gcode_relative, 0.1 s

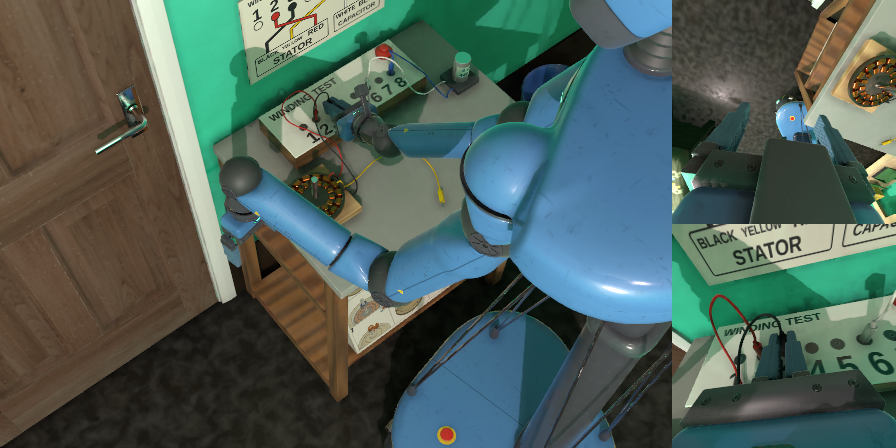R 692 -132 81, 91 -19 -37, -21 -98 0, 11. L 528 296 203, 0 0 -100, 0 -100 0, 94. Base. Camera -153 822 1675, 34 -39 -86, -76 -65 -1

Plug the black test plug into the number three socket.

T1 G91 G1 X0.0 Y0.0 Z0.0 A0.0 B0.0 C0.0 S0.0
